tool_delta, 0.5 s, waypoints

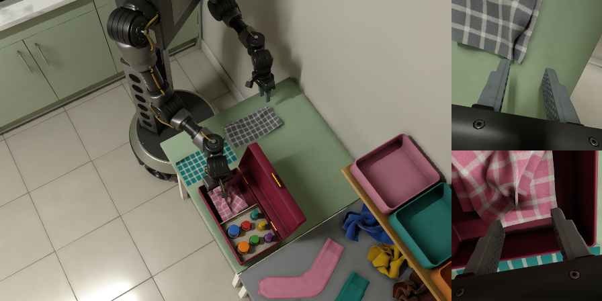R 27 1696 582, 3 100 -5, -86 0 -51, 52. L 232 1691 1009, 16 95 -26, -50 31 81, 36. Base. Camera 1753, 3 91 40, 100 -3 0

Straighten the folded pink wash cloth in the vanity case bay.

R497503499 L500500500 B500500500
